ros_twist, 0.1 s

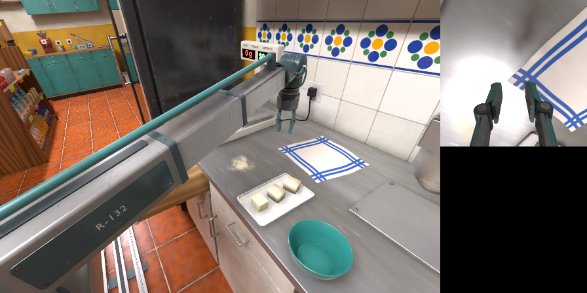R 831 250 945, 0 0 -100, 58 -81 0, 30. Base. Camera 289 -242 1335, 39 74 -55, 86 -50 -7

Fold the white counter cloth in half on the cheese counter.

twist: {linear: {x: -0.035, y: -0.011, z: -0.090}, angular: {x: 0.00, y: 0.00, z: 0.00}}
gripper: {position: 0.030}
cmd_vel: {linear: {x: 0.000, y: 0.000}, angular: {z: 0.00}}
